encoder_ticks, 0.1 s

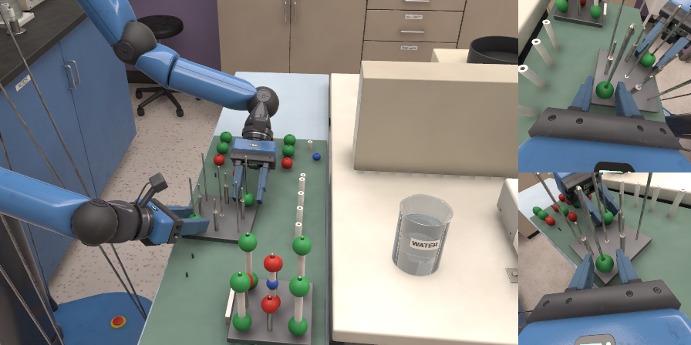R joints 6 -12 91 63 -58 95, 468 -90 45, 54 70 -47, 79 -61 0, 41. L joints -4 24 51 56 -79 80, 558 3 45, 0 -82 -57, -100 0 0, 41. Torso joints 843. Base. Camera 752 -860 714, -16 81 -57, 98 18 -2
2122,1917,3084,2770,1390,3131,41,2008,2322,2630,2690,1151,2955,41,843,0,0,2048

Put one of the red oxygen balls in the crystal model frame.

2122,1915,3087,2769,1389,3132,41,2009,2321,2633,2690,1149,2956,41,843,0,0,2048
